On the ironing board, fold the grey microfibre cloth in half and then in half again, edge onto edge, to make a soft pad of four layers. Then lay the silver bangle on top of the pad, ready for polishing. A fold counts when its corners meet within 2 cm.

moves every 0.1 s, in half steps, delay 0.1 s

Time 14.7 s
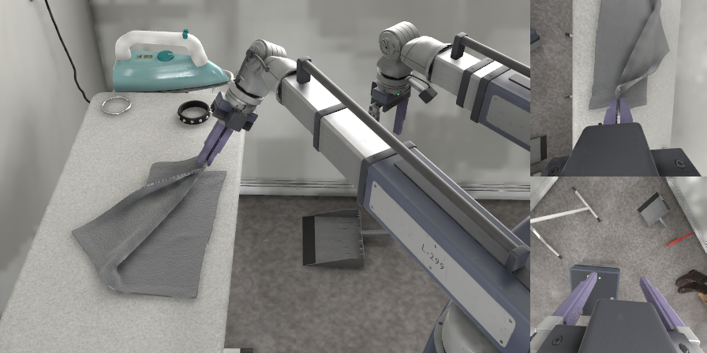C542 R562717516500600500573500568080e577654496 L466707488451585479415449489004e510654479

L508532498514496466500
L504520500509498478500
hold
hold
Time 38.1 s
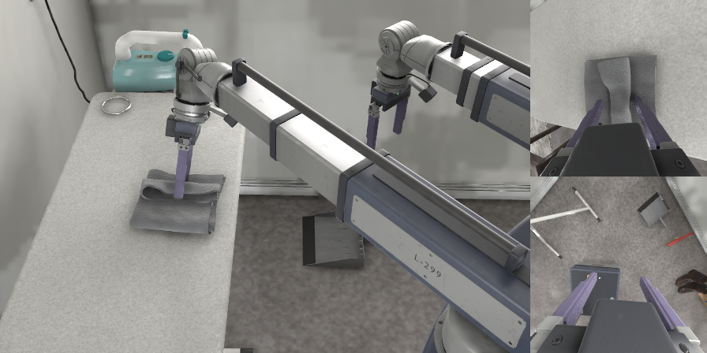C542 R562716516500600500573500568080e577654496 L456711472483591463502538592063e482654476

hold
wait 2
L500498500501500502500
L500500500508502512500
L500500500515506519500
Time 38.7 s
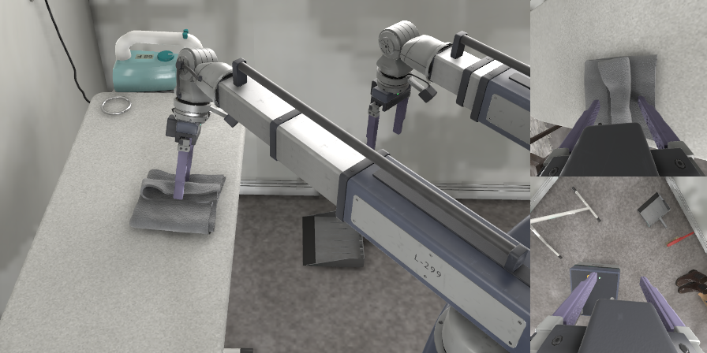C542 R562716516500600500573500568080e577654496 L456711472483591463502538592070e483654476

L502498499519506524500
L502498499523506522500
L501500497527506518500
L499500498530508514500
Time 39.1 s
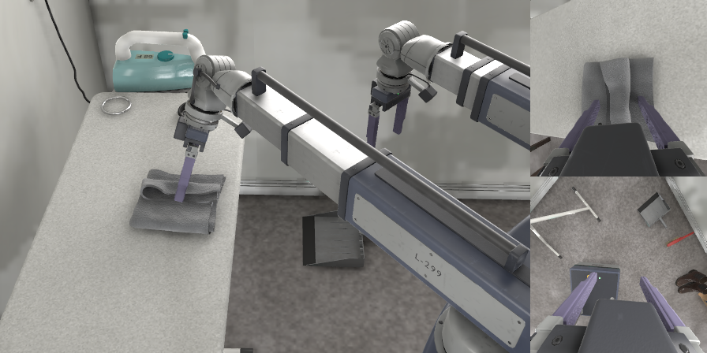C542 R562716516500600500573500568080e577654496 L456711472468591476501526597071e492654468

L500498500531508511500
L502498504529506508500
L503498523520504503500
L504498543
